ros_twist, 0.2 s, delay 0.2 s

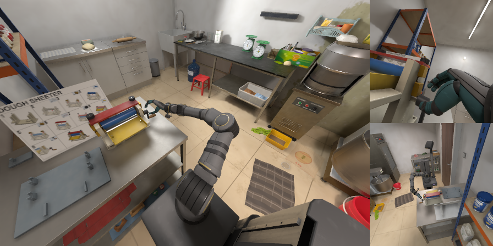R 586 -137 107, 52 65 -56, 74 -1 68, 34, tips 12 15 104, 17 62 105, 3 63 105. Base. Head -43 47. Camera -2 103 611, 50 -47 -73, -69 -73 0

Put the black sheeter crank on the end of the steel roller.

twist: {linear: {x: -0.143, y: 0.016, z: 0.162}, angular: {x: -0.38, y: 0.08, z: -0.22}}
gripper: {position: 0.038}
thumb: {thumb_x: 0.004, thumb_y: 0.008, thumb_z: 0.000}
index: {index_x: 0.000, index_y: 0.000, index_z: 0.000}
middle: {middle_x: 0.000, middle_y: 0.000, middle_z: 0.000}
cmd_vel: {linear: {x: 0.000, y: 0.000}, angular: {z: 0.00}}
head: {pan: 0.00, tilt: 0.00}
